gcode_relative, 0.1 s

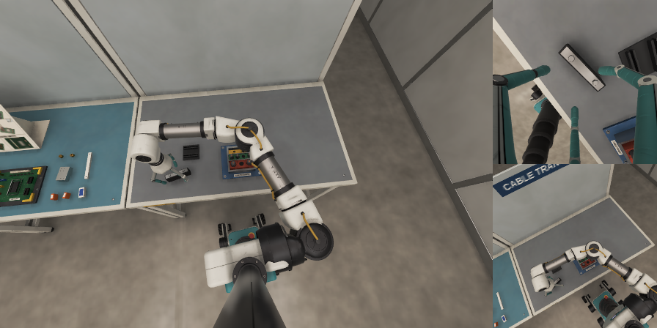R 440 256 86, 0 0 -100, 40 -92 0, 96, tips 0 -56 200, 46 27 199, -48 27 200. Base. Camera 95 -14 945, 35 -8 -93, -23 -97 0

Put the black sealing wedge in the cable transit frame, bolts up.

G91 G1 X2.7 Y0.6 Z-0.3 A0.0 B0.0 C7.1 S77.0
M100 (thumb) 0.0 3.7 0.0
M100 (index) -3.6 -2.0 0.0
M100 (middle) 3.3 -1.9 0.0
